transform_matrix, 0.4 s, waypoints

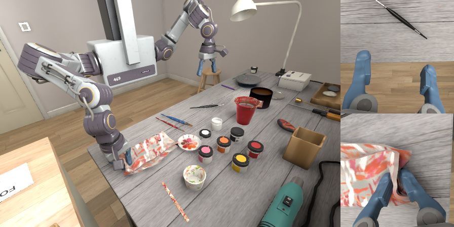R 462 -244 16, -1 17 -98, 6 -98 -17, 6. L 341 260 175, 0 0 -100, -20 -98 0, 72. Base. Camera 853 -325 419, -70 49 -52, 60 80 -6
right matrix: 0.998 0.063 -0.008 0.462 0.064 -0.983 0.174 -0.244 0.003 -0.175 -0.985 0.016; gripper: 0.006
left matrix: 0.980 -0.200 0.004 0.341 -0.200 -0.980 -0.001 0.260 0.004 0.001 -1.000 0.175; gripper: 0.072
base: 0.000 0.000 0.000

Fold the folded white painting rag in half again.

right matrix: 0.998 0.063 -0.010 0.463 0.064 -0.982 0.175 -0.265 0.001 -0.176 -0.984 0.027
left matrix: 0.980 -0.200 0.003 0.341 -0.200 -0.980 -0.001 0.261 0.004 0.000 -1.000 0.175
